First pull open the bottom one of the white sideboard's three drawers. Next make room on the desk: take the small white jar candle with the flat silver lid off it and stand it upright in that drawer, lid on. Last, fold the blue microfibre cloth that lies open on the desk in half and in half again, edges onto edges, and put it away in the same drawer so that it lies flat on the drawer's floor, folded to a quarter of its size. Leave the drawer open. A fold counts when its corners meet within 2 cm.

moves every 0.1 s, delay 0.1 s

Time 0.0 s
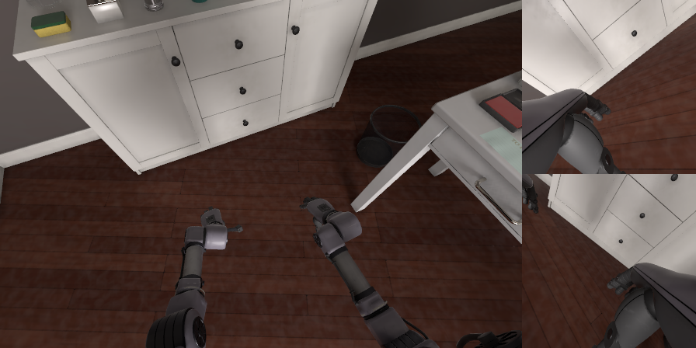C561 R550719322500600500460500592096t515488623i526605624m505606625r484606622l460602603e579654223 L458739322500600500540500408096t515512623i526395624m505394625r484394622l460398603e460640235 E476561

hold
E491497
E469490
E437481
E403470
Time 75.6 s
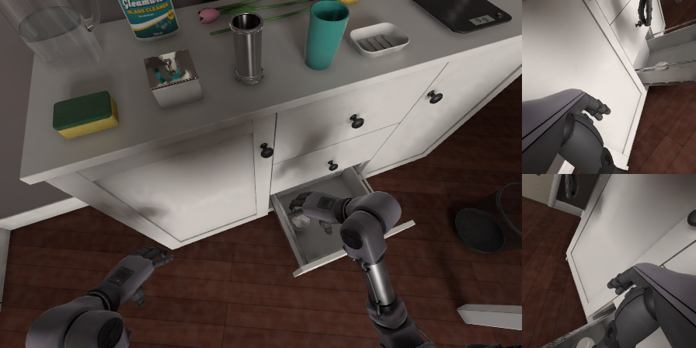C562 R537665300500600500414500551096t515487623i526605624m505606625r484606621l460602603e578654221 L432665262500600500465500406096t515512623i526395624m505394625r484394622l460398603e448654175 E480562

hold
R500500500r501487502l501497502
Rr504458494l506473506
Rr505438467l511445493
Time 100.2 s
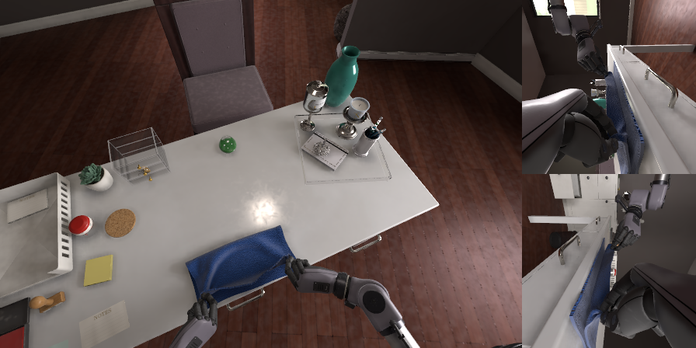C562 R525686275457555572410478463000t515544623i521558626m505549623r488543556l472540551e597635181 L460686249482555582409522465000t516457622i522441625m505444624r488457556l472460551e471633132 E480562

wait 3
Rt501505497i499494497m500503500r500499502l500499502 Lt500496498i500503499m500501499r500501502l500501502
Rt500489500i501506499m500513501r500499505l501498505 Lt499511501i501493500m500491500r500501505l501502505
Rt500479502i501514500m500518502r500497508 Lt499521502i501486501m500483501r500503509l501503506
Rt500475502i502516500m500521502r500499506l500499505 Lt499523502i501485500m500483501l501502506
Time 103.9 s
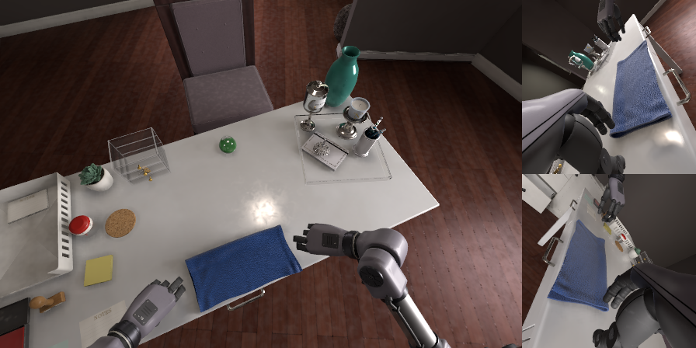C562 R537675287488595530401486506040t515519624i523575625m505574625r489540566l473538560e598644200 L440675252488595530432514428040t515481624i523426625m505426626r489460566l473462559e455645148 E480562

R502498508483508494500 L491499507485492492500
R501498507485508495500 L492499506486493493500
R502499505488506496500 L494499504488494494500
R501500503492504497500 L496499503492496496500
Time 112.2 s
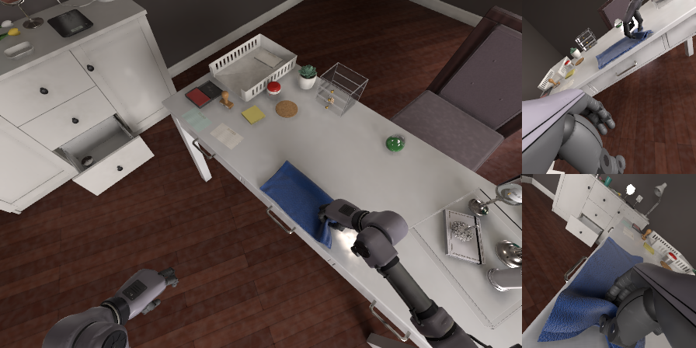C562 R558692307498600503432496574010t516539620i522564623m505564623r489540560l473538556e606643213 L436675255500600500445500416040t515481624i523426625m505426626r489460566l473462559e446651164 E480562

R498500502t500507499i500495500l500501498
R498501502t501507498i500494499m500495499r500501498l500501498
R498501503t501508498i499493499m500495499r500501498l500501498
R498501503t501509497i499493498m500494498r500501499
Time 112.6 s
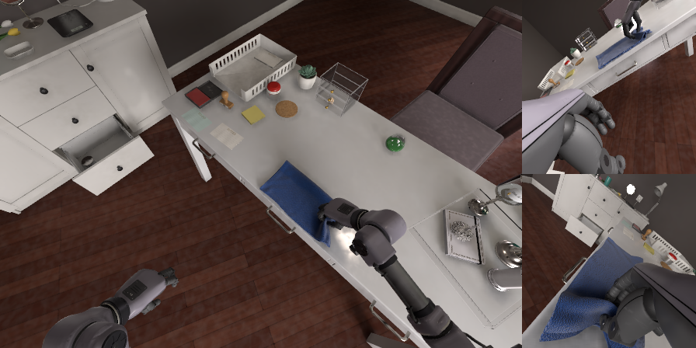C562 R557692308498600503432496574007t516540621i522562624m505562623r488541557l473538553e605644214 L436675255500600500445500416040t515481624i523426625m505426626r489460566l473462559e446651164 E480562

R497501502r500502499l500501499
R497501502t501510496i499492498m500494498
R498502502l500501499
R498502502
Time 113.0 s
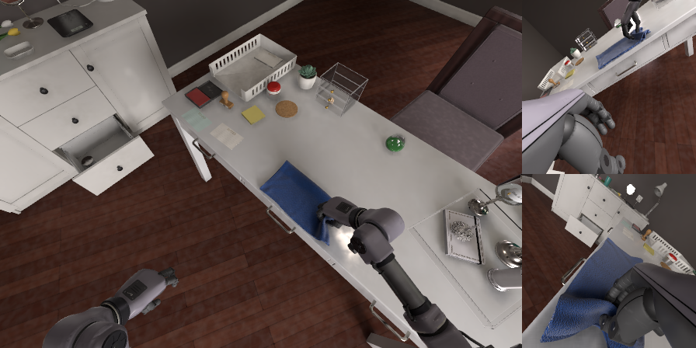C562 R556692309498600503432496574006t516540621i522561624m505560623r488543556l472539551e603645215 L436675255500600500445500416040t515481624i523426625m505426626r489460566l473462559e446651164 E480562

R498501502t501511496m500494498
R498501502
Rt501512496
Ri499492498
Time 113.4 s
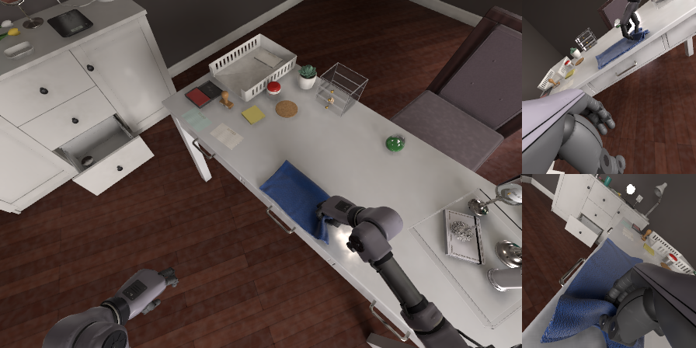C562 R556692309498600503432496574006t516540622i522561624m505559624r488543556l472540551e602646215 L436675255500600500445500416040t515481624i523426625m505426626r489460566l473462559e446651164 E480562

R499499500499500499500m500494498
R498493501497500498500
R496484504494500495500t501513495i499491497m500493497
R493474508491500491500
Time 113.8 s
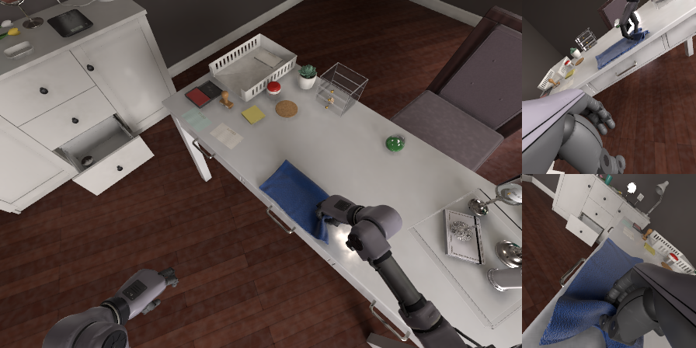C562 R555691310499600501432499574005t516540622i522560625m505559624r488543556l472540551e601646217 L436675255500600500445500416040t515481624i523426625m505426626r489460566l473462559e446651164 E480562

R488469514488500488500m500493497
R483471519487499487500
R479475522487497487500
R477480522487494487500
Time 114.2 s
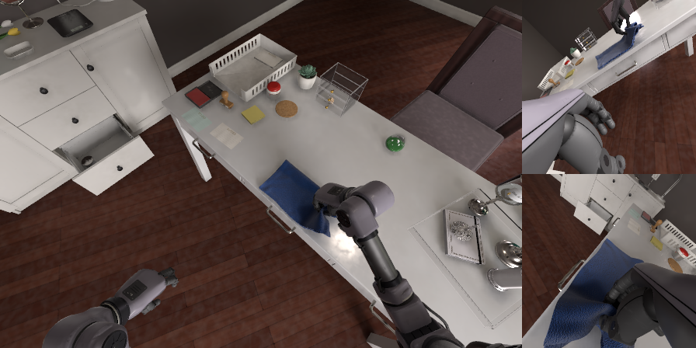C562 R552681313511599488433516573005t516539622i522559625m505558624r488543556l472540551e584652231 L436675255500600500445500416040t515481624i523426625m505426626r489460566l473462559e446651164 E480562

R476486522488491488500
R475491522490489489500
R473496524491490489500
R472502525492494490500
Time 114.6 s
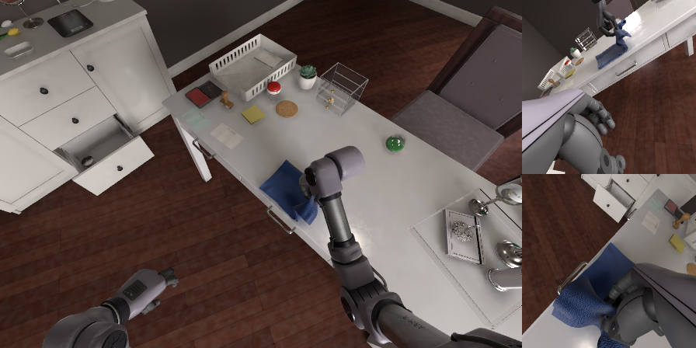C562 R544674321529592474432539562004t516540622i522559625m505558624r488543556l472540551e558651251 L436675255500600500445500416040t515481624i523426625m505426626r489460566l473462559e446651164 E480562

R475505522494497492500t501514495
R481506517496498494500
R489504510498499496500
R496502504i499492498m500494498
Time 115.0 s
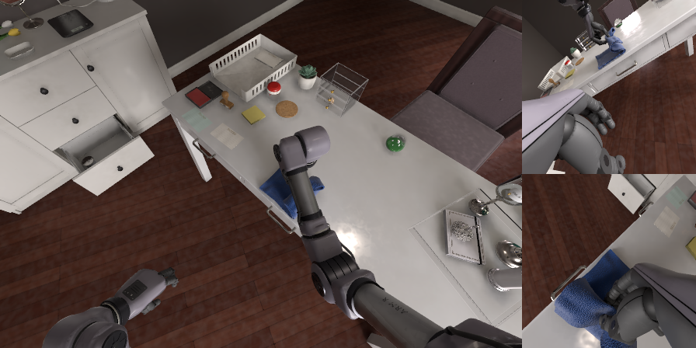C562 R533675331543584466433555551003t516540622i521559624m505558624r488543556l472540551e543644262 L436675255500600500445500416040t515481624i523426625m505426626r489460566l473462559e446651164 E480562

hold
Rm500493497
Rt502515495i499491497
Rm500493497
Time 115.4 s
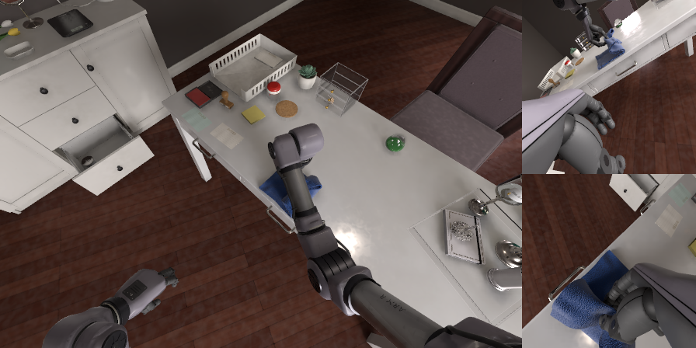C562 R532675332545583466434556550003t515540623i521558625m505558624r488543556l472540551e541643264 L436675255500600500445500416040t515481624i523426625m505426626r489460566l473462559e446651164 E480562

hold
R500500501t502515494m500492497
Ri499490497
Rt502516494
hold
Ri499490496m500492496
Rm500491496
R500501500t502517493
R498503503
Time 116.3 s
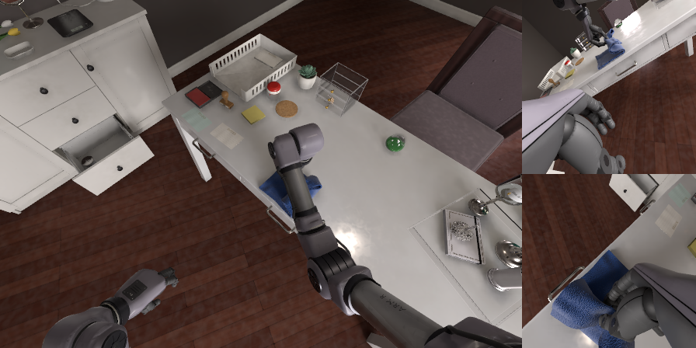C562 R532675333545583466434556550002t516540623i521558625m505557625r488543556l472540551e541643264 L436675255500600500445500416040t515481624i523426625m505426626r489460566l473462559e446651164 E480562

R495506506
R490511510499500499500
R487515513
R488515513
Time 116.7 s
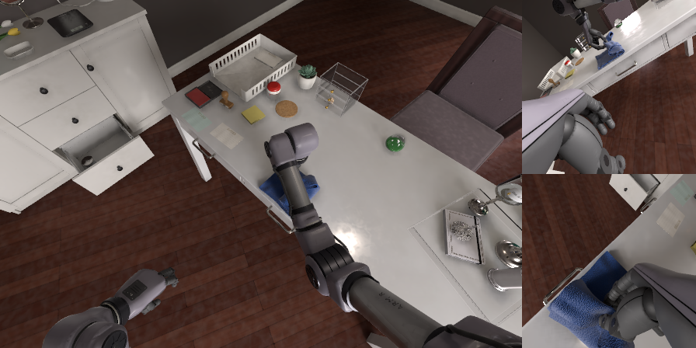C562 R530679335545582465435557550002t516540623i521558625m505557625r488543556l472540551e540642266 L436675255500600500445500416040t515481624i523426625m505426626r489460566l473462559e446651164 E480562

R491515510
R494512506
R496508504
R498504502
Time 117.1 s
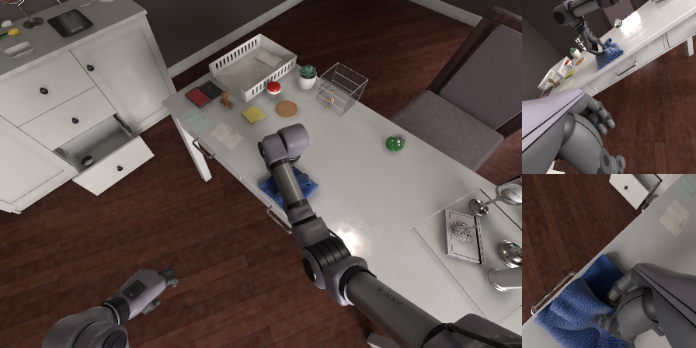C562 R526684339546582465435558550002t516540623i521558625m505557625r488543556l472540551e538639269 L436675255500600500445500416040t515481624i523426625m505426626r489460566l473462559e446651164 E480562

R500501501
hold
hold
hold
Rt502516493m500492496
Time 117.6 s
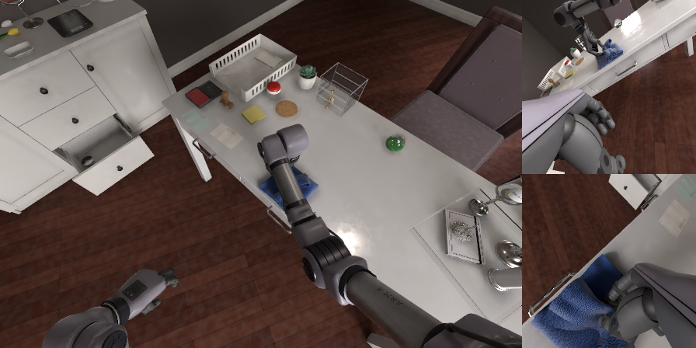C562 R526685339545582466435557550002t516540623i521558625m505557625r488543556l472540551e538639269 L436675255500600500445500416040t515481624i523426625m505426626r489460566l473462559e446651164 E480562

Rt501506498i500498499m500500499r500499502l500499502
Rt500485501i501514501m500516501r500497506l501498505
Rt499471501i502523500m500521501r500498506l500499506
Rt499468501m500521501r500498507l500500506
Rt499481500i501514499m500514500r500499505l500499504
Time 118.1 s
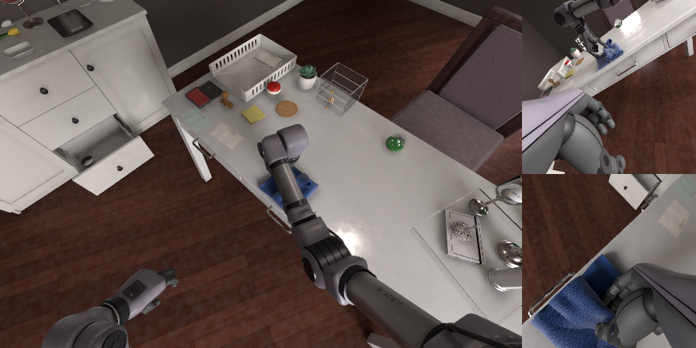C562 R526685339545582466435557550038t515521625i523575626m505574626r489541561l473538556e538639269 L436675255500600500445500416040t515481624i523426625m505426626r489460566l473462559e446651164 E480562

hold
Rt500499500
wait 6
R500499500
hold
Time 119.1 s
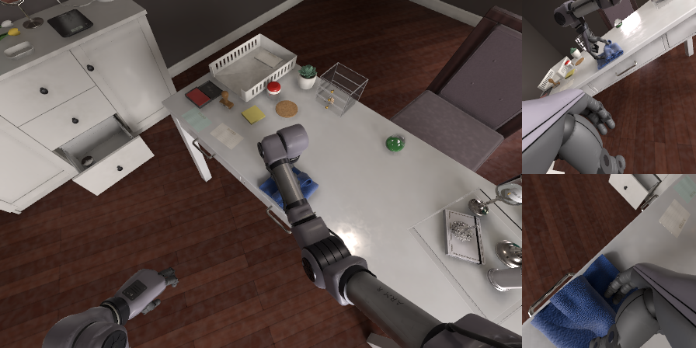C562 R526685340545582466435557550060t515509625i524584625m505584626r489540566l473537559e538639269 L436675255500600500445500416040t515481624i523426625m505426626r489460566l473462559e446651164 E480562

hold
R500499500
hold
hold
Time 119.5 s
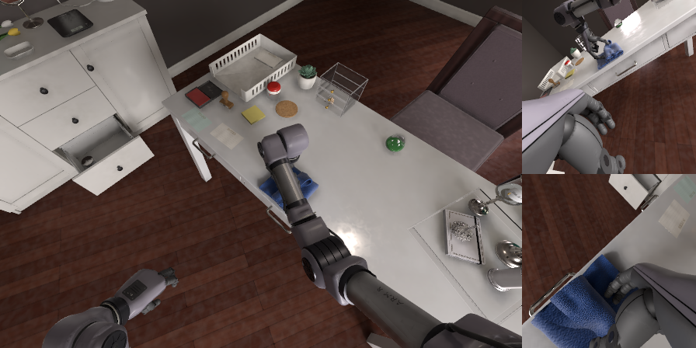C562 R526685339546582465435557550060t515509625i524584625m505584626r489540566l473537559e538639269 L436675255500600500445500416040t515481624i523426625m505426626r489460566l473462559e446651164 E480562

hold
R501499499503502503500
R503499498505503506500
R505500496508505509500
R506500495510506512500
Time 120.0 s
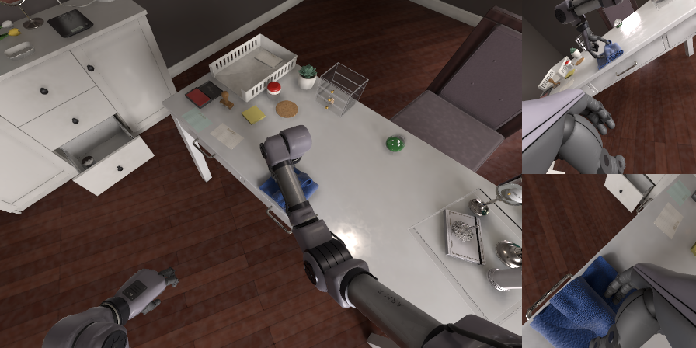C562 R526684339541585468434553553060t515509625i524584625m505584626r489540566l473537559e539641267 L436675255500600500445500416040t515481624i523426625m505426626r489460566l473462559e446651164 E480562

R506499494512506513500
R506499494512506513500
R505502495512506514500
R505505496512506514500
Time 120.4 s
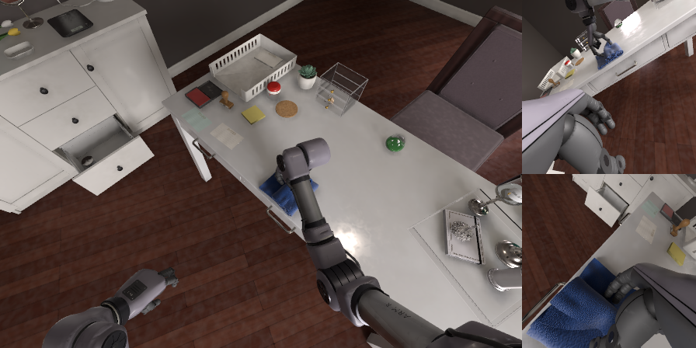C562 R528684338526594478431534564060t515509625i524584625m505584626r489540566l473537559e548648256 L436675255500600500445500416040t515481624i523426625m505426626r489460566l473462559e446651164 E480562

R503508498512504513500
R500511500511503511500
R494510506508501508500
R490508511505500505500
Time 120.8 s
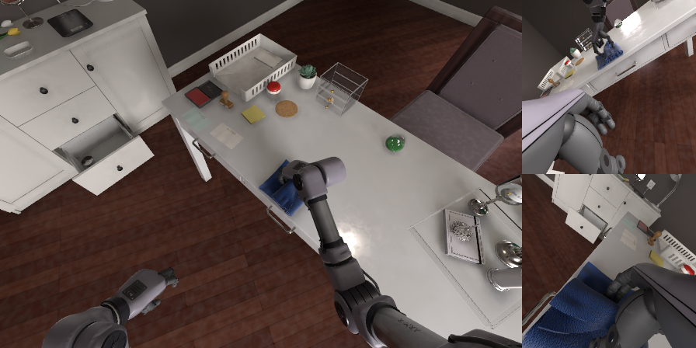C562 R528687337507600494432509573060t515509625i524584625m505584626r489540566l473537559e557653246 L436675255500600500445500416040t515481624i523426625m505426626r489460566l473462559e446651164 E480562

R486503516503500503500
R484499517
R483494517
R484489516
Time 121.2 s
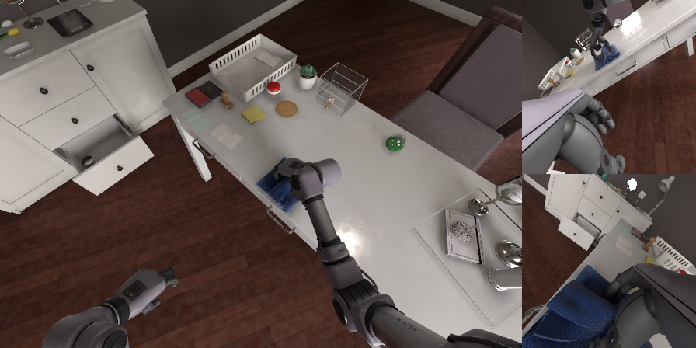C562 R523689343500600500432500574061t515509625i524584625m505584626r489540566l473537559e555652248 L436675255500600500445500416040t515481624i523426625m505426626r489460566l473462559e446651164 E480562

R488483514
R493478509
R502475500
R512474490
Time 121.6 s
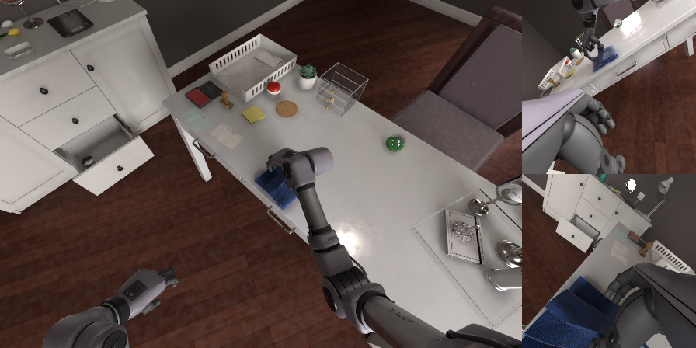C562 R518683349500600500432500574061t515509625i524584625m505584626r489540566l473537559e550649255 L436675255500600500445500416040t515481624i523426625m505426626r489460566l473462559e446651164 E480562

R522475480
R528479474
R531485471
R532489469
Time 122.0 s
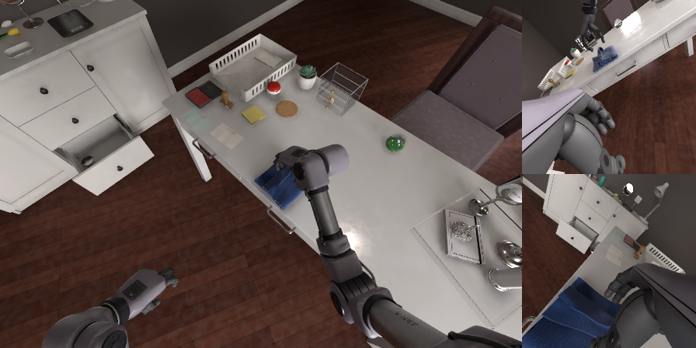C562 R525673342500600501432500574061t515509625i524584625m505584626r489540566l473537559e556651251 L436675255500600500445500416040t515481624i523426625m505426626r489460566l473462559e446651164 E480562

R531492468
R528494470
R521495477
R514497485
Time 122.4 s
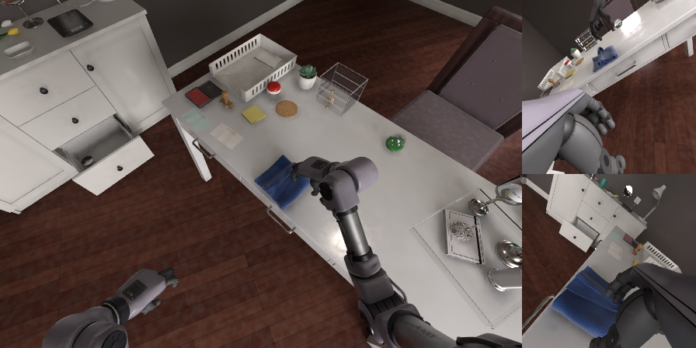C562 R538669329500600501432500574061t515509625i524584625m505584626r489540566l473537559e573653241 L436675255500600500445500416040t515481624i523426625m505426626r489460566l473462559e446651164 E480562

R507499493
R502500498
hold
hold
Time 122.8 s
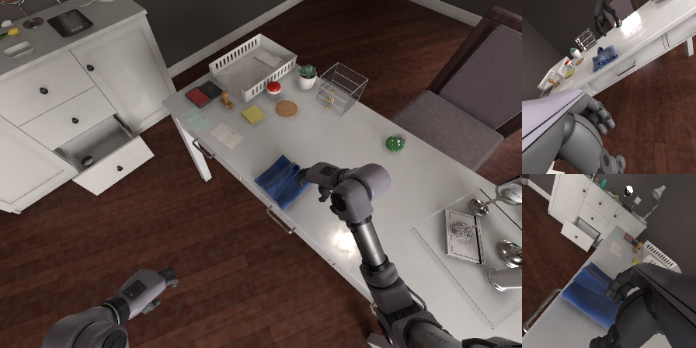C562 R541668325500600500432500574061t515509625i524584625m505584626r489540566l473537559e580653238 L436675255500600500445500416040t515481624i523426625m505426626r489460566l473462559e446651164 E480562

R499501501t500502500i500498501m500498500
R497503502501500501500t500505500i499494501m500494500
R493506504502500502500t500508500i499491500m500491500
R490509505503500503500t500510500i499490500m500490500
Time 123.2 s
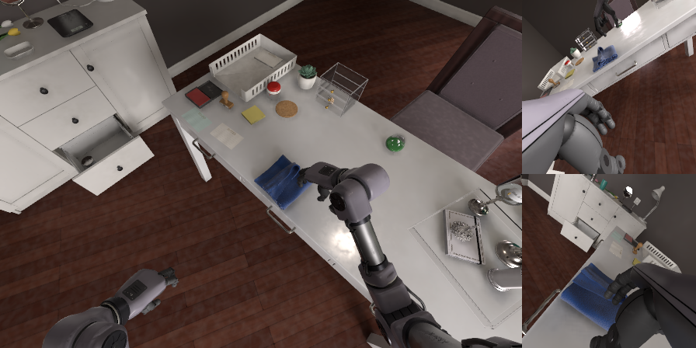C562 R540668326499600501432499574054t515512625i524580626m505580626r489540566l473537559e579653238 L436675255500600500445500416040t515481624i523426625m505426626r489460566l473462559e446651164 E480562

R488510506503500503500t500511500i499490500m500489500
R488510507503500503500t500510500i499489500m500489500
R487511507504500503500t500510500i499494500m500494500
R487511507504500503500t500504500i500495500m500496500
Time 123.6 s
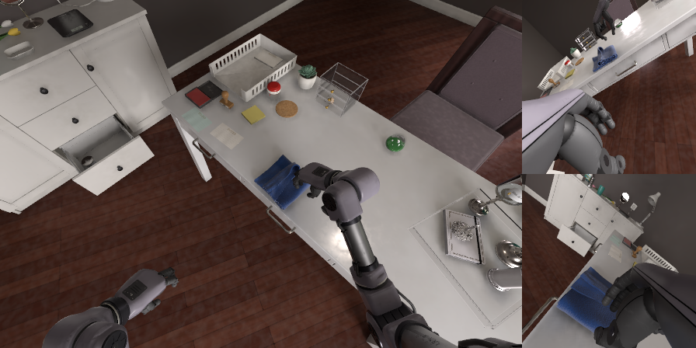C562 R535673329495600505432493573028t515524625i522567626m505567626r489540566l473537559e574654236 L436675255500600500445500416040t515481624i523426625m505426626r489460566l473462559e446651164 E480562

R487511506504500503500t500500499i500498499m500498499
R488510507504500504500t501504499i500496499m500496499
R488511507504500504500t500502500i500500499m500499500
R488511507504500503500i500501500m500501500
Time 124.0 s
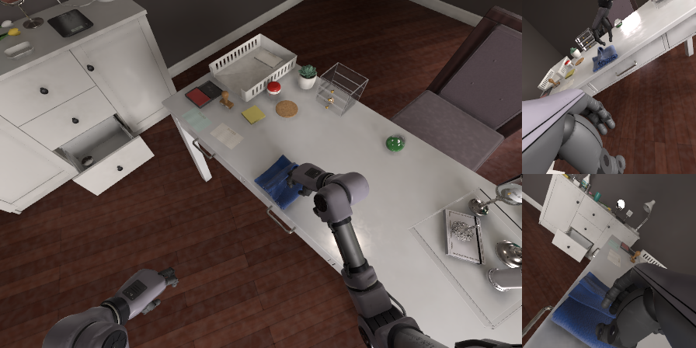C562 R530677332490599511433485573020t515529624i522563625m505563625r489540566l473537559e569655235 L436675255500600500445500416040t515481624i523426625m505426626r489460566l473462559e446651164 E480562

R487511507504500503500
R488511506503500503500m500501500
R491512505502500503500
R494513503502500502500
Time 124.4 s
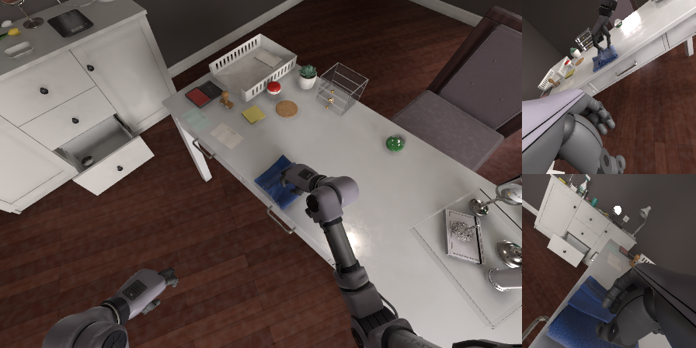C562 R525681334486598515433480572021t515529624i522564625m505565625r489540566l473537559e565655234 L436675255500600500445500416040t515481624i523426625m505426626r489460566l473462559e446651164 E480562

R498513501
R499513500t500498500i500502500m500502500
R500510501
R499508501
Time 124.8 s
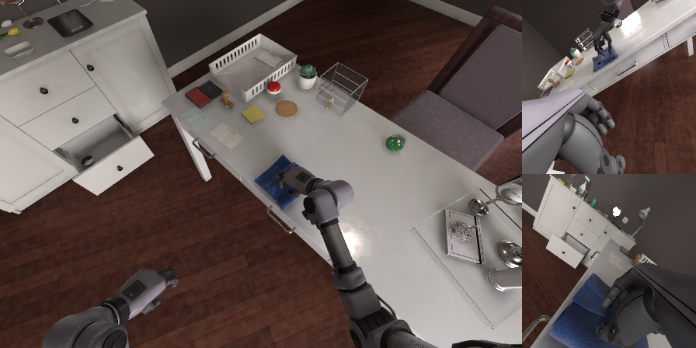C562 R524687335485597517434477571022t515528625i522565625m505566625r489540566l473537559e564655233 L436675255500600500445500416040t515481624i523426625m505426626r489460566l473462559e446651164 E480562

R499503501499500499500t500497500i500503500m500503500
R498501502498500498500t500498500i500502500m500501500
R498500503498500498500t500494500i500505500m500504500
R497501502498500498500t500496500i500501500m500501500
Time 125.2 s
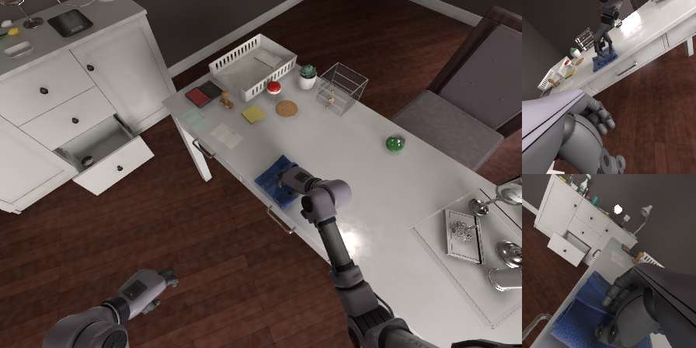C562 R523688336486598515433480572027t515526624i522568625m505568625r489540566l473537559e563655234 L436675255500600500445500416040t515481624i523426625m505426626r489460566l473462559e446651164 E480562

R498500502498500498500t500494500i500504500m500505500
R498500503498500498500i500501500m500502500
R498500503498500498500t501493500i500505500m500505500
R498500502498500498500t501495500i500502500m500502500
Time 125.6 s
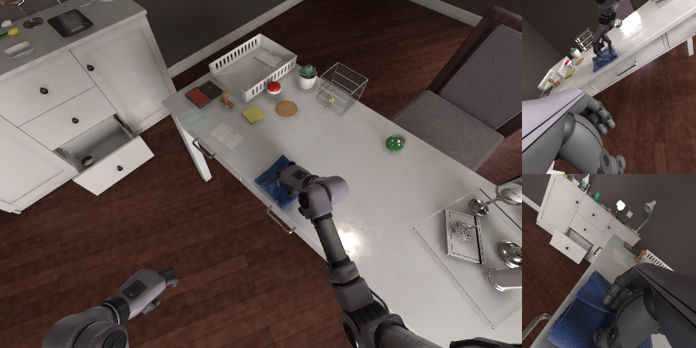C562 R522688337489599512433483572036t515521624i523571625m505571625r489540566l473537559e561654236 L436675255500600500445500416040t515481624i523426625m505426626r489460566l473462559e446651164 E480562

R498500502t500492499i500505500m500505500
R497500502499500499500t500495500i500502500m500502500
R497500502499500499500t500492500i500505500m500505500
R497500502499500499500t500495500i500503500m500503500
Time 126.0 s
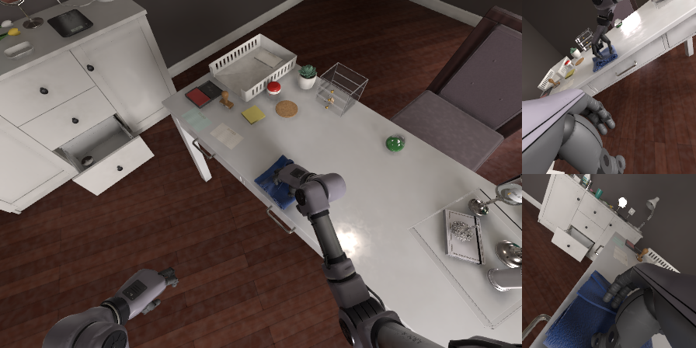C562 R521688338491599510433486573046t515514624i523576625m505575625r489540566l473537559e559654238 L436675255500600500445500416040t515481624i523426625m505426626r489460566l473462559e446651164 E480562

R498501502499500499500t500493500i501506500m500506500
R498501502t500496500i500503500m500503500
R498500503499500499500t500494500i500505500m500505500
Rt500496500i500502500m500502500
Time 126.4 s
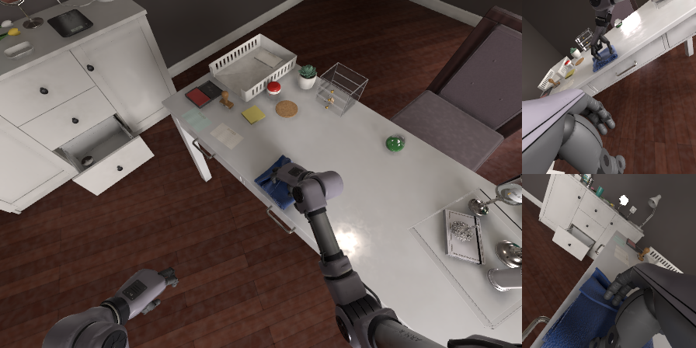C562 R520689339492599509433488573057t515509624i524581625m505581625r489540566l473537559e557654240 L436675255500600500445500416040t515481624i523426625m505426626r489460566l473462559e446651164 E480562

R498500502t500494500i500505500m500505500
R498500502t500497500i500502500m500503500
R498500503499500499500t500494500i500505500m500506500
R498500503t500497500i500502500m500502500
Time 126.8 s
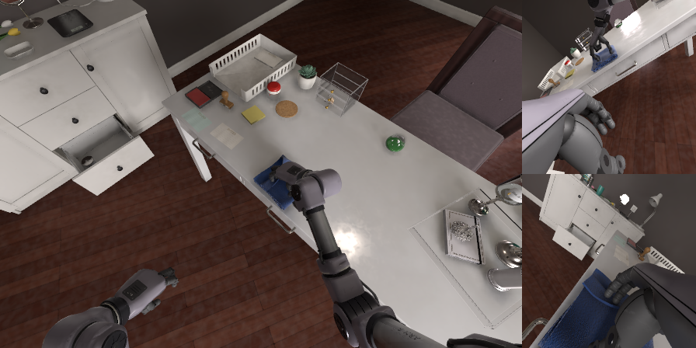C562 R520688340492599508432489573065t515504624i524585625m505585625r489540566l473537559e556653241 L436675255500600500445500416040t515481624i523426625m505426626r489460566l473462559e446651164 E480562

R497500503t499495499i500505500m500505500
R498500502t499498500i500503500m500502500
R498500502t499495500i501506500m500505500
R498500502499500499500t500498500i500502500m500502500
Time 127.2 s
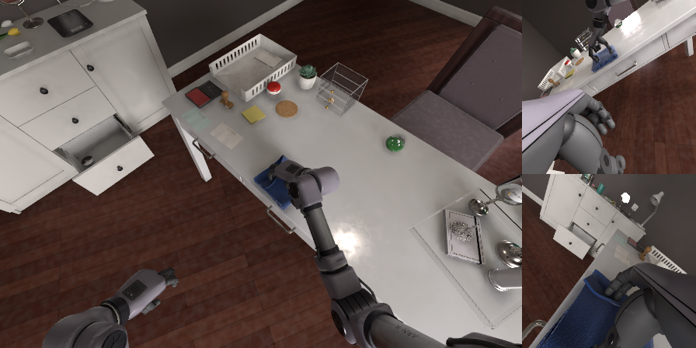C562 R519688341493599507432490573075t515500624i524589625m505589625r489540566l473537559e555653243 L436675255500600500445500416040t515481624i523426625m505426626r489460566l473462559e446651164 E480562

R498500502t500496500i500504500m500505500
R498500502t500498500m500503500
R498500502t500495500i500505500m500505500
R498500502499500499500t500499500i500502500m500502500
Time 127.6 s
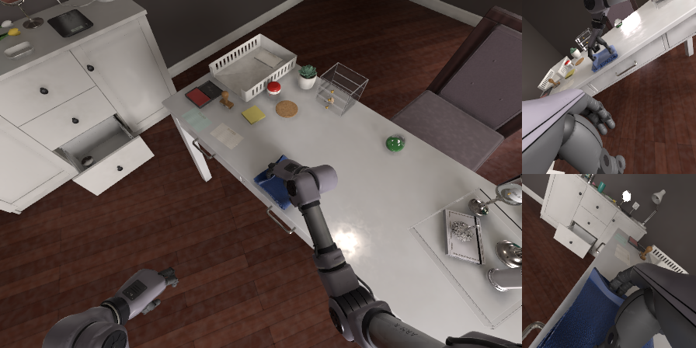C562 R518688342494600506432491573084t515495624i525594625m505594625r489540566l473537559e553653244 L436675255500600500445500416040t515481624i523426625m505426626r489460566l473462559e446651164 E480562

R498500502t501496500i500504500m500504500
R498500503t501498500i500502500
R498501502t500498500i500505500m500505500
R498500502t500497499i501505500m500506500
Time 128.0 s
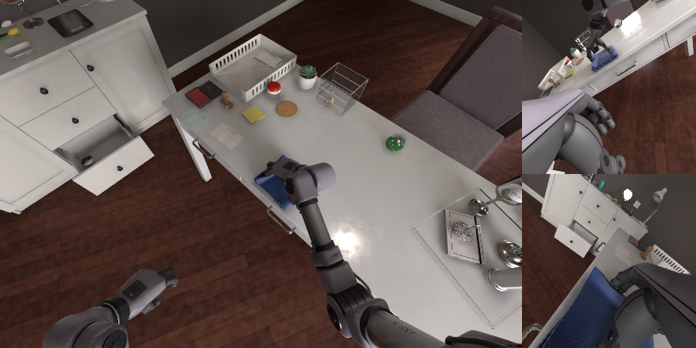C562 R517688343495600505432493573092t515491624i525598625m505599625r489540566l473537559e552652245 L436675255500600500445500416040t515481624i523426625m505426626r489460566l473462559e446651164 E480562

R498497502
R499493501t500503501i500496500m500497500
R500486501t500509501i499492500m500492500
R501481500499500499500t500512501i499490500m500489500
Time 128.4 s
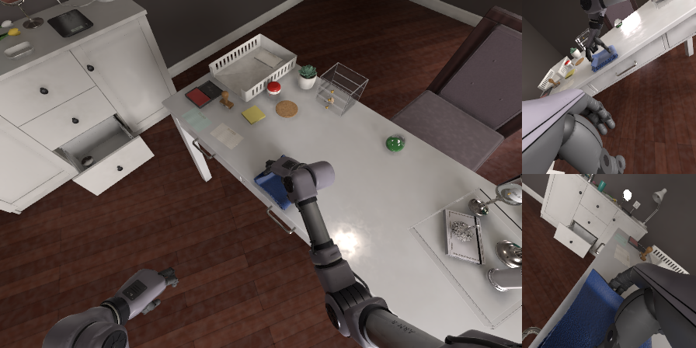C562 R517687343495600506432493573094t515491624i525599626m505601625r489540566l473537559e551652246 L436675255500600500445500416040t515481624i523426625m505426626r489460566l473462559e446651164 E480562

R507477496t500512500i499490500m500489500
R514477491499500499500t500510500i499490500m500489500
R525478484498500498500t500504500i500495500m500495500
R532479479497500498500t500505500i500496500m500496500
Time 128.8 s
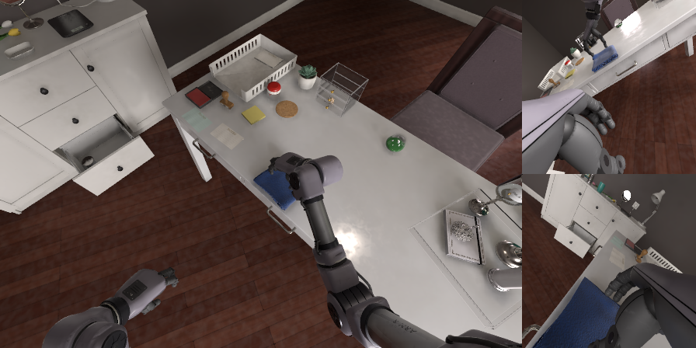C562 R521677341496600505432494573066t515506625i524587625m505587625r489540566l473537559e553652246 L436675255500600500445500416040t515481624i523426625m505426626r489460566l473462559e446651164 E480562

R534480478497500498500t500512500i500495500m500495500r500501499l500500499
R532482479497500498500t500500499i500499500m500499500r500500501l500500501
R524487484t500499500i500499500m500499500r500500501l500500501
R516491490498500499500i500501500m500501500
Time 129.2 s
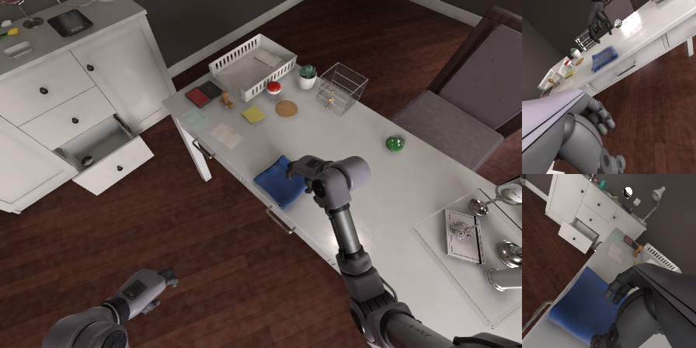C562 R534669332499600501432499574058t515511624i524583625m505584625r489540566l473537559e566653243 L436675255500600500445500416040t515481624i523426625m505426626r489460566l473462559e446651164 E480562

R508496495
hold
hold
R500500500
R500500501
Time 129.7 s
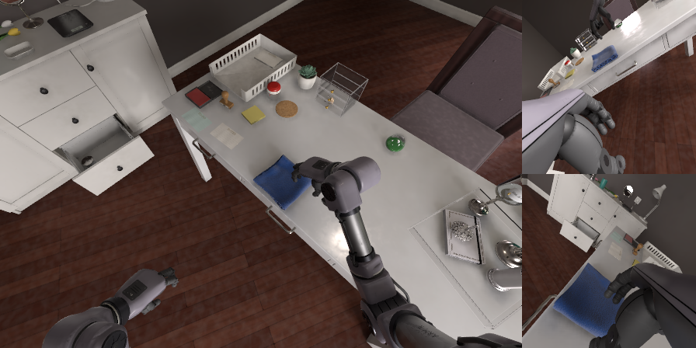C562 R537668330500600500432500574060t515509625i524584625m505584625r489540566l473537560e572653242 L436675255500600500445500416040t515481624i523426625m505426626r489460566l473462559e446651164 E480562

R497503504
R493508508500499500500
R486516515
R481522522500499500500
